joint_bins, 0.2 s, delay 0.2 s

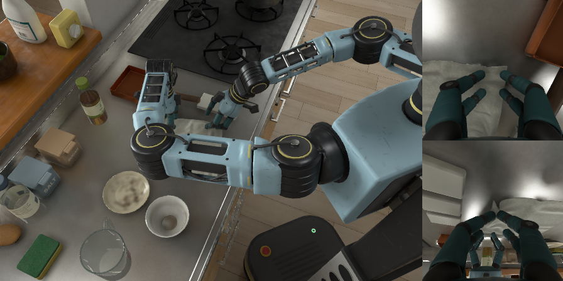R joints 86 -15 -108 68 82 -45 -69, 437 249 42, 19 46 -87, -92 38 0, 0, tips 18 -2 131, 19 13 132, -19 26 131, -19 -26 131. L joints 74 61 -87 83 -96 78 -6, 511 376 16, 0 0 -100, 88 -47 0, 23, tips 19 19 131, 19 -20 131, -19 -19 131, -19 20 131. Torso joints 707. Camera -155 494 895, 51 -21 -83, -37 -93 0

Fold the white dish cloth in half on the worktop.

128 128 128 128 128 128 128 0 128 128 128 128 128 128 128 128 128 128 128 128 128 128 128 129 128 128 128 13 128 124 127 128 134 126 128 133 126 128 123 126 128
